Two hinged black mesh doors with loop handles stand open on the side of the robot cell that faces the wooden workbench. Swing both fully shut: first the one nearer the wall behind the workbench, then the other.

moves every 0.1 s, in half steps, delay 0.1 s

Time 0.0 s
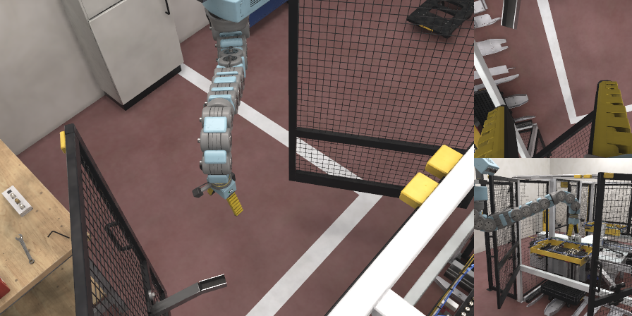C553 R459831455500600500429500570092e463771511

hold
E508498
E528494
E558488
E590481
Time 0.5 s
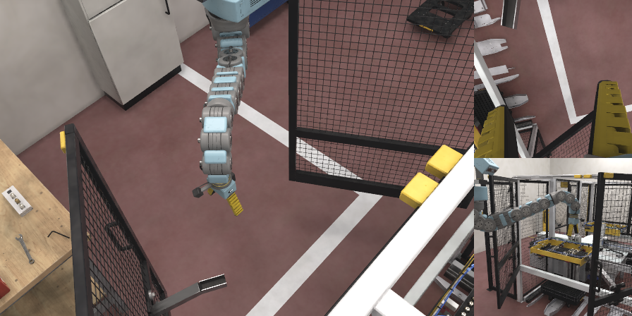C553 R459831455500600500429500570092e463771511

E619475
E640471
E652469
E654468
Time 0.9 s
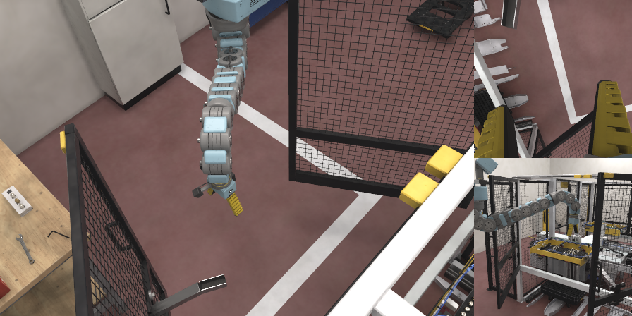C553 R459831455500600500429500570092e463771511

E645470
E628473
E602479
E569486
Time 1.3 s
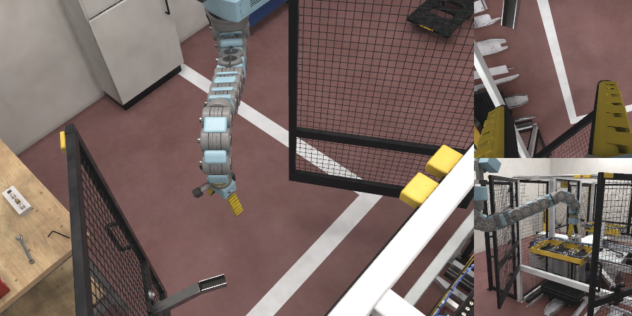C553 R459831455500600500429500570092e463771511

hold
hold
hold
hold
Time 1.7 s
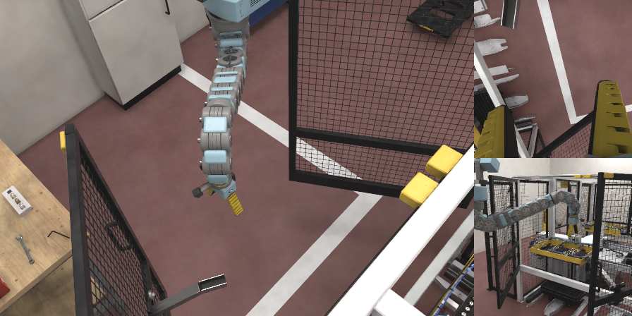C553 R459831455500600500429500570092e463771511

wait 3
E507503
E529514
E561530
E592546
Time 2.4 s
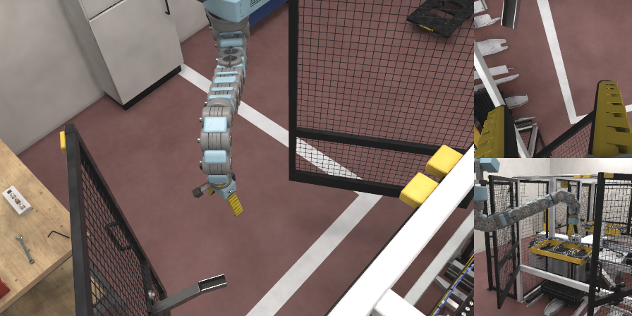C553 R459831455500600500429500570092e463771511

E612556
E614557
E598549
E566533
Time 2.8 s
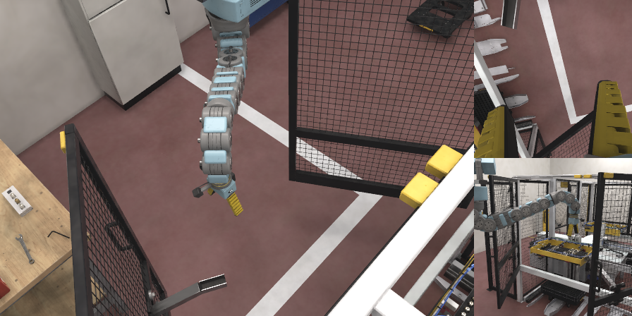C553 R459831455500600500429500570092e463771511

hold
hold
hold
hold
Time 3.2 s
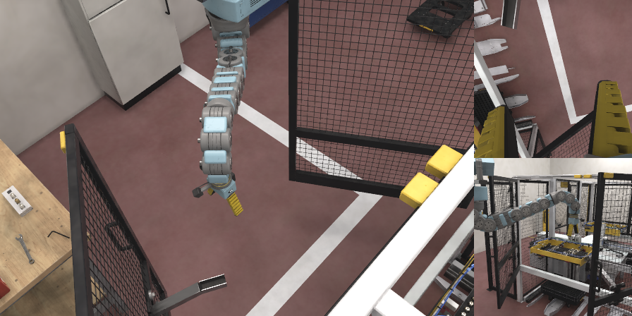C553 R459831455500600500429500570092e463771511

hold
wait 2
E492498
E473492
E447483
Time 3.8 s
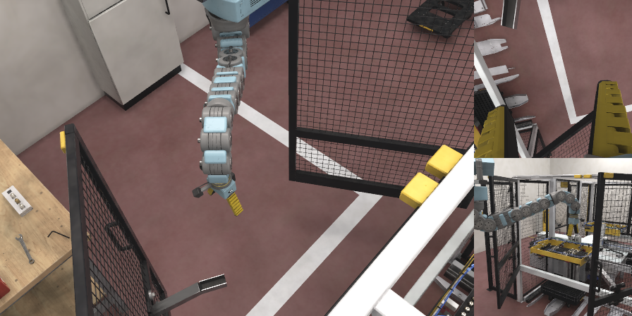C553 R459831455500600500429500570092e463771511

E418473
E391464
E367457
E349451
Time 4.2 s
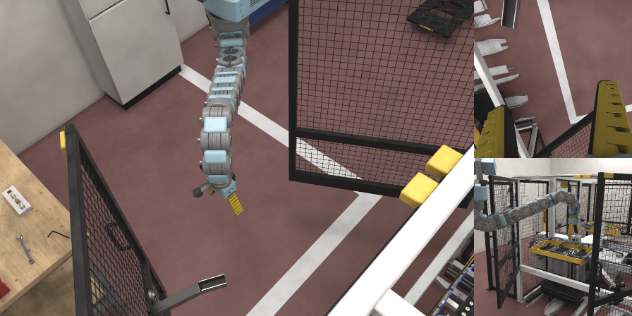C553 R459831455500600500429500570092e463771511

E338447
E334446
E336447
E345450
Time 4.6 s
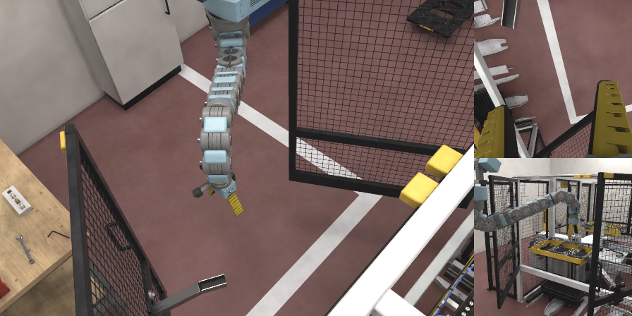C553 R459831455500600500429500570092e463771511

E360455
E382462
E409470
E440480
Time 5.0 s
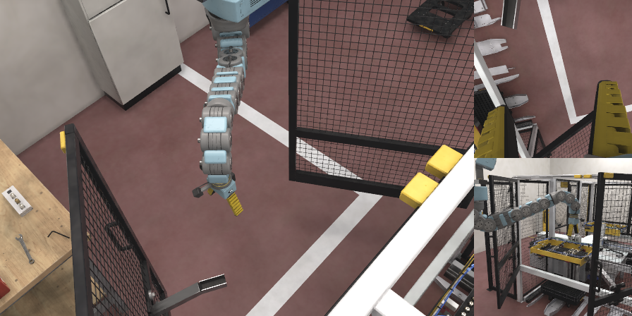C553 R459831455500600500429500570092e463771511

hold
hold
hold
hold
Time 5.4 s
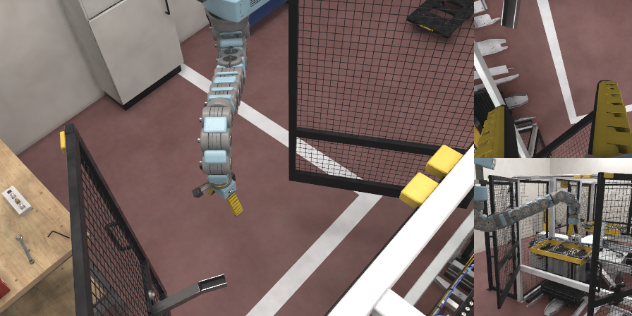C553 R459831455500600500429500570092e463771511

hold
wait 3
Re504510498
R500502500
Re506518496
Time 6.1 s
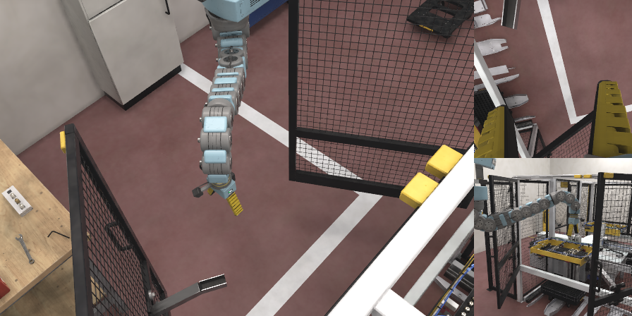C553 R459831455500600500429500571092e463772511

Re510512498
Re512506498
Re512504498
Re512504500
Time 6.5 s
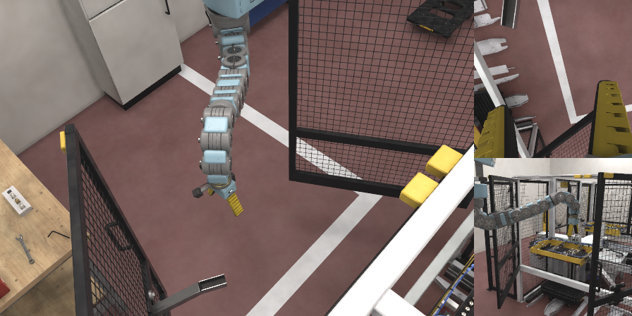C553 R459831455500600500429500570092e465774511

Re508506500
Re508504500
Re506504500
Re504504500
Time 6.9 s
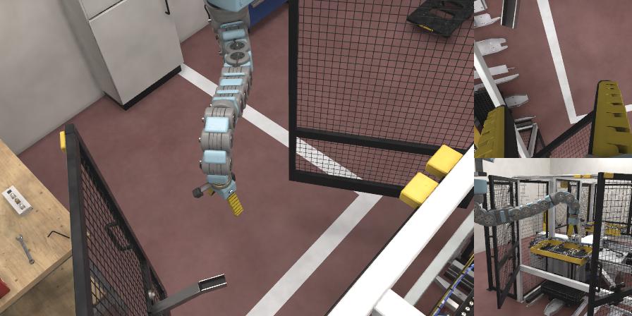C553 R459831455500600500429500570092e467774510

Re504504500
Re502504500
Re500502500
Re500498500
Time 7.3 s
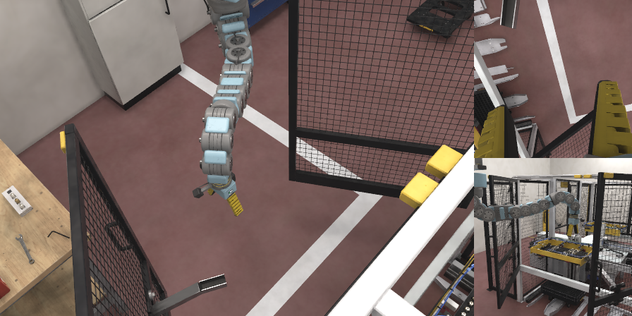C553 R459831455500600501429500570092e467774510

Re500496502
Re498498502
Re500498502
Re500496502
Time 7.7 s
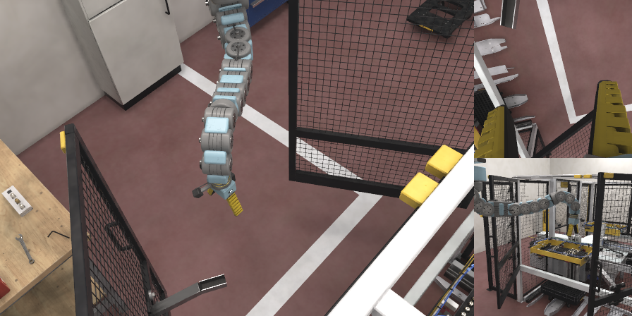C553 R459831455500600501429500570092e467772510

Re500496502
Re500496502
Re500498502
R500498500e498498502
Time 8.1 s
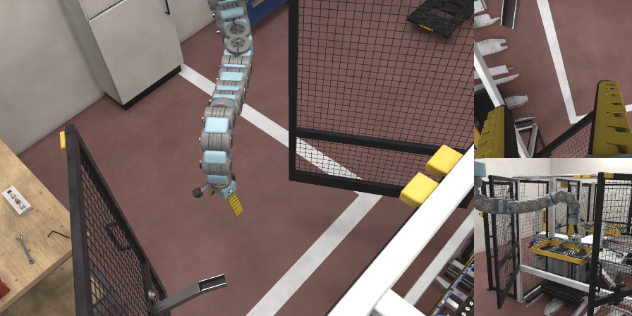C553 R459831455500600500429500571092e467770511

Re500498500
hold
hold
hold
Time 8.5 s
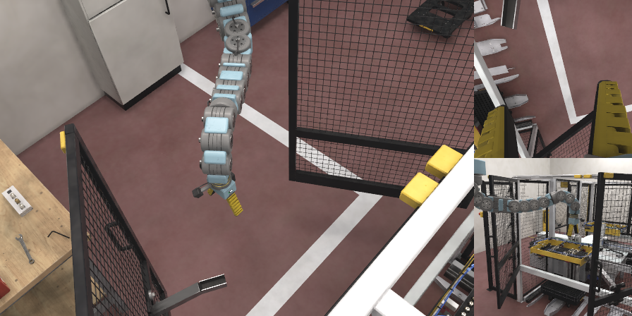C553 R459831455500600500429500571092e467770511

hold
R498500500498500500500
R496502502496498500493e504510508
R490504504494496500500e502514516
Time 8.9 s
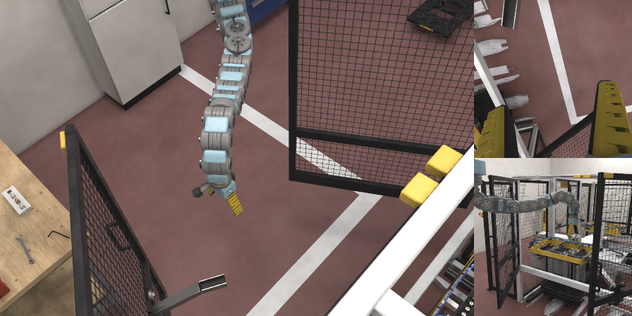C553 R459832455500600499429500570091e467771511

R484502504490496502491e499528524
R476508509486494504500e493544532
R476514511484490505493e489546540
R470514511480488505500e479546547
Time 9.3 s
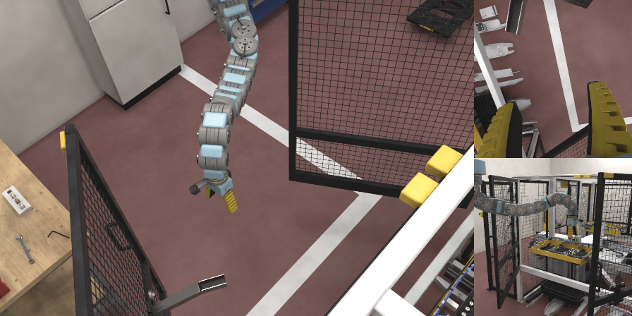C553 R455833457499600491426505567075e466777516

R468518513478488505492e472546559
R468516515480490507500e474536561
R470510513480490507500e472528557
R470506511480490505500e452532556
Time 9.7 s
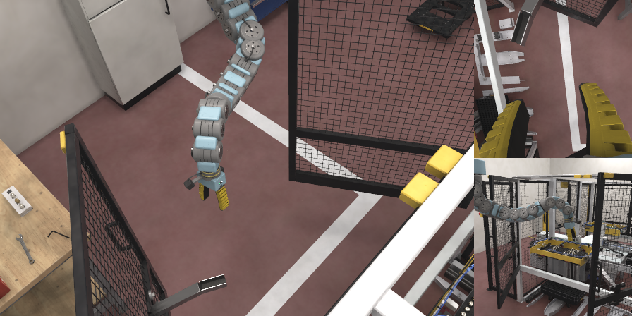C553 R449836459497597476420512559065e461785528

R468506513480490505492e428540554
R470508515480490505500e414544555
R473512517482490503500e414542555
R471514521482490503492e416538557
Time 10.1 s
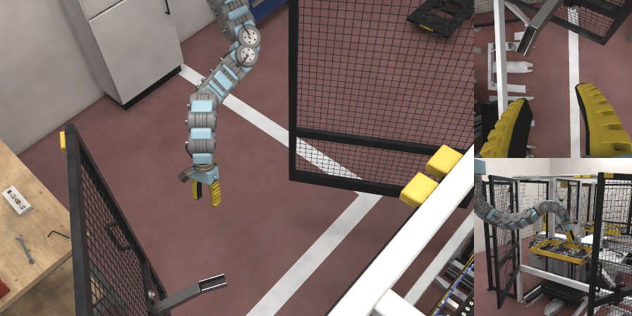C553 R443837462495593463416516552057e447793540

R465514527476486503500e404540573
R459516535472484503492e399544589
R455518541470484503500e407544595
R457512541468482503492e413544599
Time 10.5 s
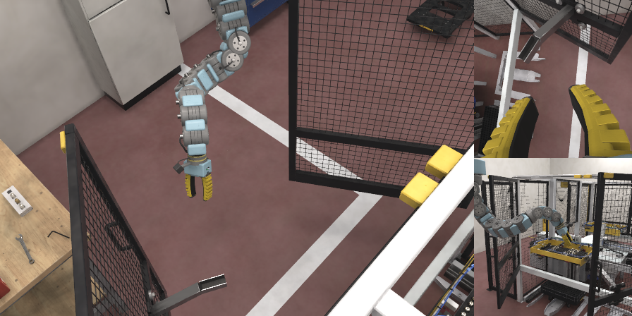C553 R435840469496583445410520538043e428801555

R459510545468482503500e429540602
R461508547470482503492e437544600
R460504551470482503500e449554600
R458502553470484503492e461564601
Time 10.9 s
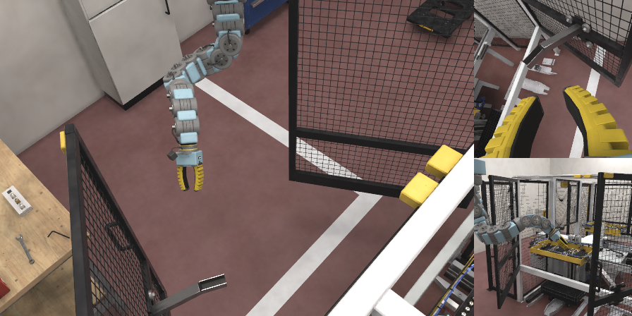C553 R427842479500570428405522521030e413810576

R460500555470484503500e477576601
R462496557468482503491e485572603
R460498563466482503500e491566606
R462492567466482505493e501562604
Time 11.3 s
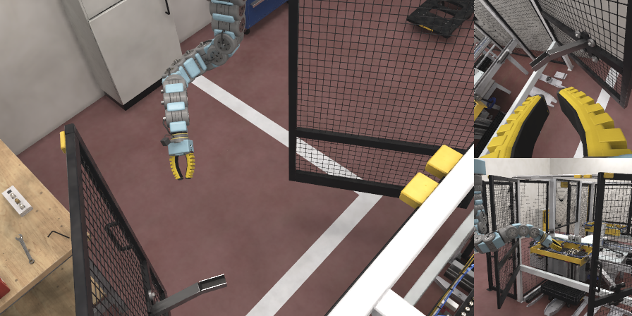C553 R419842492508553415402521504016e407824598

R464490575466482505500e507556604
R464482579466482505491e515556598
R461484581466484507500e527566583
R461486581466484507500e540574563
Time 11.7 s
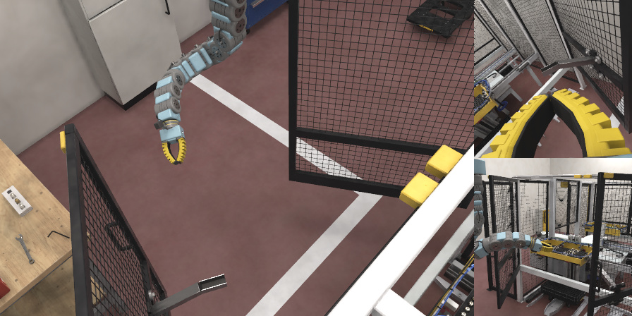C553 R413841507517535408402517488000e409835620

R464482577466484505500e541570543
R472478571470484505500
R476482563476486505500
R478486557480488505500
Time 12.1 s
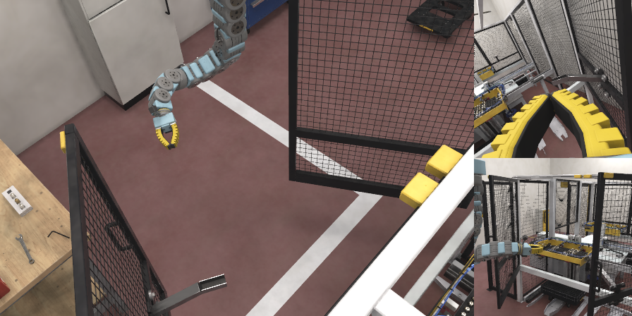C553 R406837526528512405404507473000e417849632

R483488547482490505500
R487490536486492502500
R489492524490494502500
R491494516
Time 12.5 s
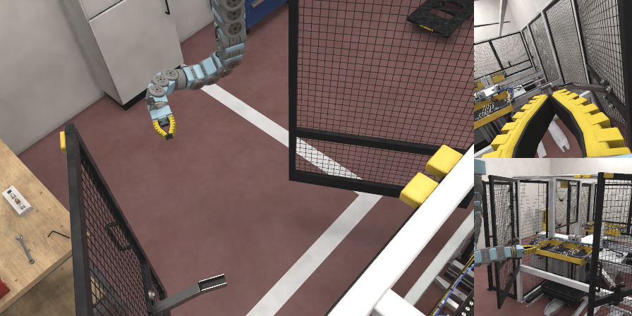C553 R404835535533502406406501467000e420854634

R494496508496498500500
hold
hold
hold
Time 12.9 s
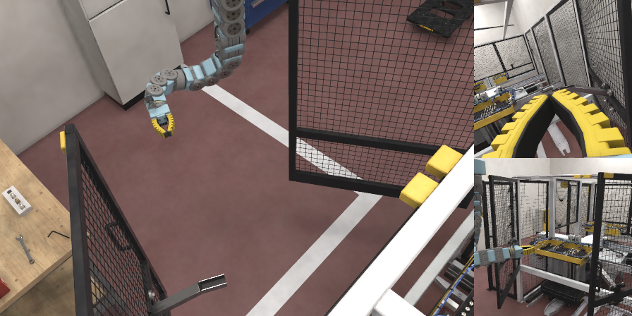C553 R403835537535499406406500465000e420855634

hold
B502500500
B509500500
B518500500
B528500500
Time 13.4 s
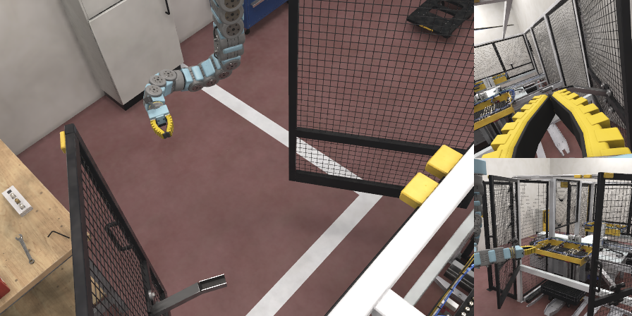C553 R401835535534499406406500466000e419855633

B536500500
B544500500
B550500500
B556500500
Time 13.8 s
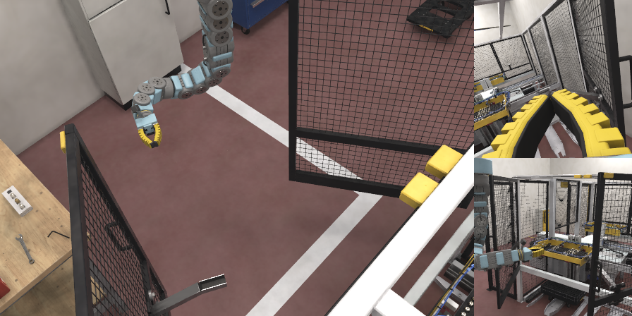C553 R389835523534499406406500466000e408855622

B561500500
B564501500
B566501500
B568500500
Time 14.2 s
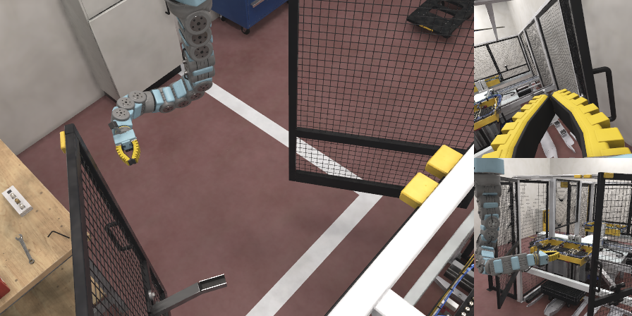C553 R370835503534499406406500466000e390855603

B568500500
B567500500
B564500500
B561500500
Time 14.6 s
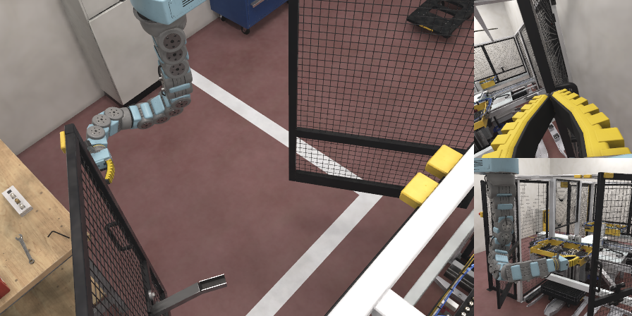C553 R348835482535499406406500465000e368855582

B556500500
B551500500
B544500500
B536500500
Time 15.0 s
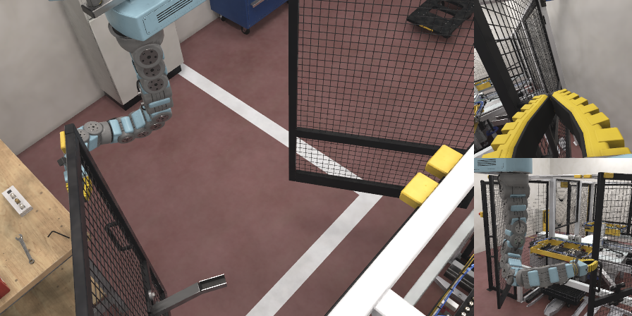C553 R331835465535499406406500465000e350855564

B528500500
B520500500
B511500500
hold
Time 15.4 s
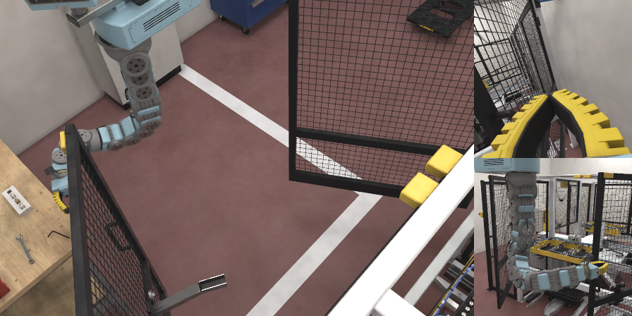C553 R323835457535499406406500465000e341855555

hold
B500500500
R498500500
R496500502 B501500501
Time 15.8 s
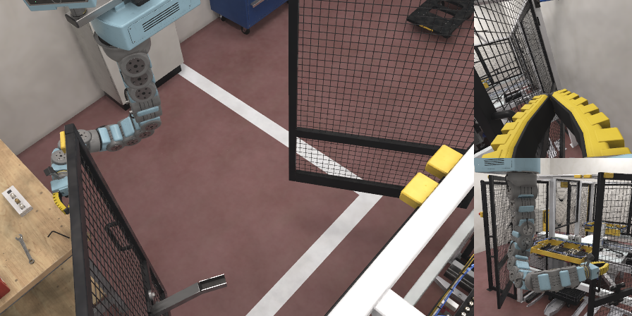C553 R323835457535499406406500465000e341855554

hold
R498500502 B500500502
R496500504500502500500 B500500503
R494500504 B500500504
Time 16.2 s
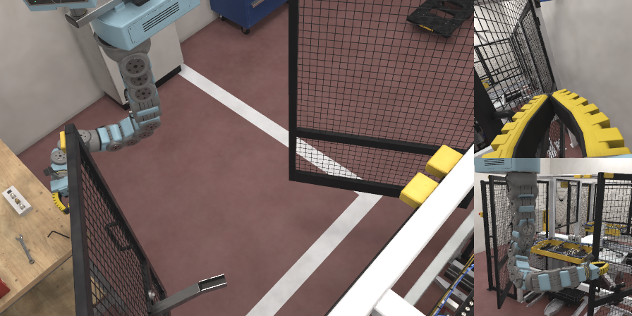C553 R323835457535499406406500465000e340855554

R492500504500502500500 B500500504
R492498504 B500500505
R492500506500502500500 B500500505
R490500508 B500500506
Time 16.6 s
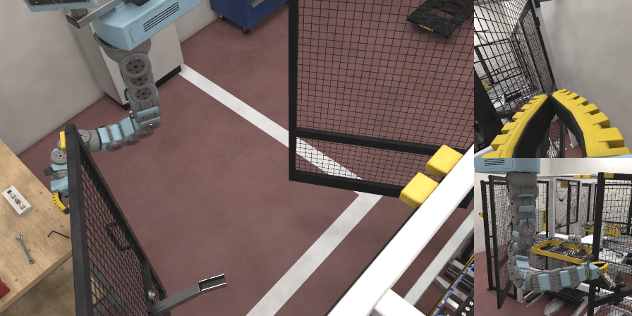C553 R323835457535499406406500465000e340855554

R488500510500504500500 B500500506
R488498508 B500500507
R488500508500502500500 B500500508
R486500510500504500500 B500500509
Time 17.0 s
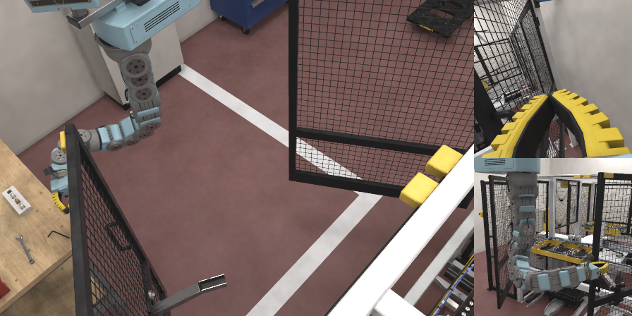C553 R323835457534500406406500466000e341855554

R486500512500504500500 B500500509
R486500512500504500500 B500500509
R484500512500504500500 B500500510
R482500513500504500500 B500500511
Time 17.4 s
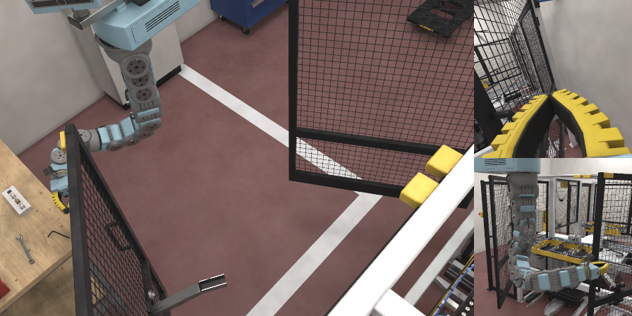C553 R323835457534500406406500466000e341855554

R479500513500504500500 B500500511
R481500513500506500500 B500500512
R481500515500506500500 B500500513
R479500517500506500500 B500500513
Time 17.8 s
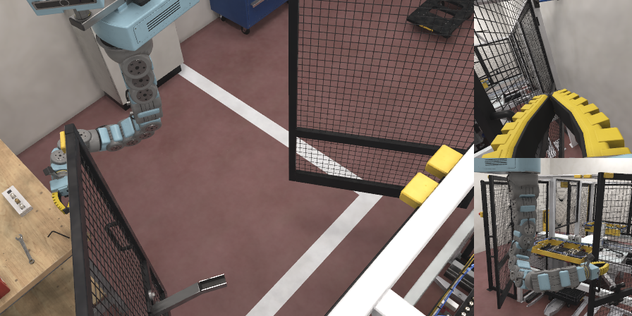C553 R323835457534500406406500466000e341855554

R477500516500506500500e495496518 B500500513
R479502516500506500500e494496518 B500500514
R476500518500506500500 B500500515
R476500519500506500500 B500500515
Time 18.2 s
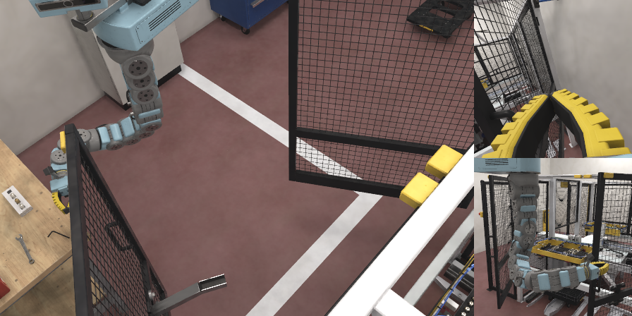C553 R323835457534500406406500466000e341854554

R476500519500506500500 B500500515
R473500519500506500500 B500500516
R473500520500506500500 B500500517
R472502522500508500500 B500500517
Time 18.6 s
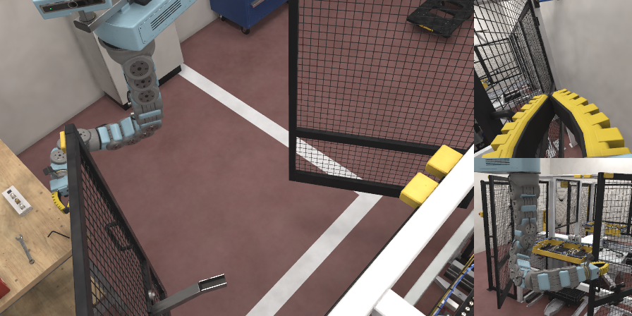C553 R322835457534500406406500466000e341854554

R472502522500508500500 B500500517
R472500521500508500500 B500500518
R471500523500508500500 B500500519
R471500522500508498500e494496519 B500500519
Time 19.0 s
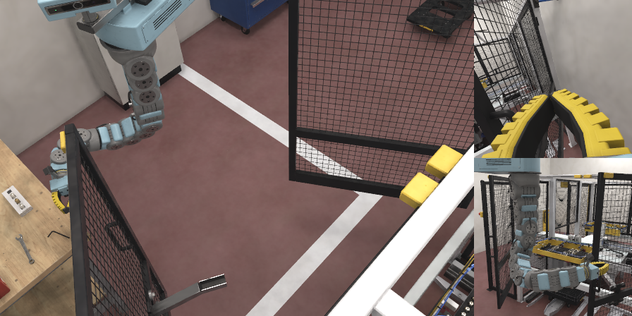C553 R322835458534500406406500466000e341854554

R468500523500508498500e493494523 B500500519
R468500523500508500500 B500500520
R467500524500508500500 B500500520
R466500526500508500500 B500500520
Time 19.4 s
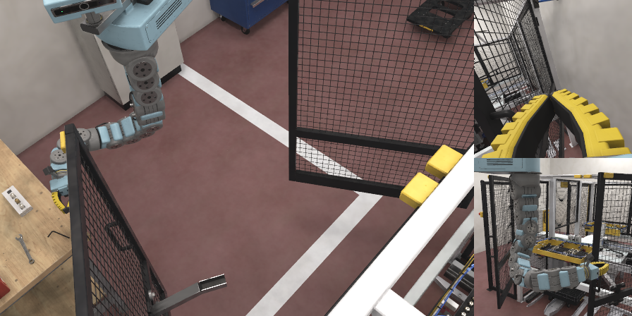C553 R322835458534500406406500466000e341853554

R467500526500508500500 B500500521
R467500525500510500500 B500500522
R467498525499510502500 B500500522
R465498526499508502500 B500500521
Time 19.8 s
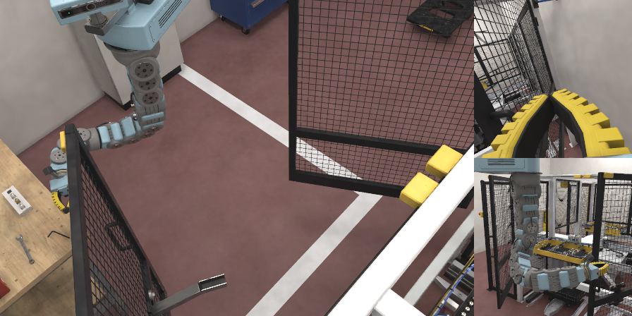C553 R322835458534500406406501466000e342852554

R464500527500508500500 B501500522
R463500529500510500500e494494526 B500500523
R463498526500510500500e494492526 B500500523
R464500528500510500500e495494522 B500500522
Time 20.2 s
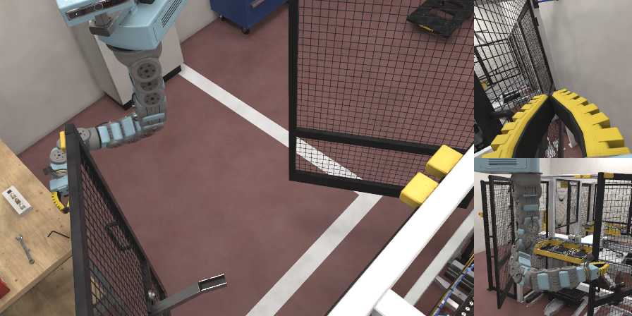C553 R322835458534500406406500466000e342852554

R464500528500510500500 B500500523
R461502531500510500500 B500500524
R462500528500510500500 B500500524
R459500531500510500500 B500500524
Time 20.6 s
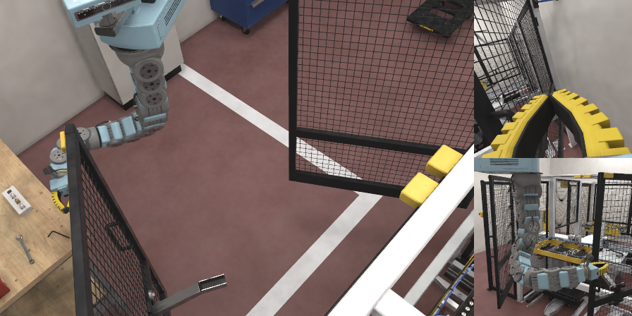C553 R322835458534500406406500466000e342851555

R461500531500510500500 B500500524
R463500530500510500500 B500500524
R462500529500510500500 B500500524
R462502531500510500500 B500500525
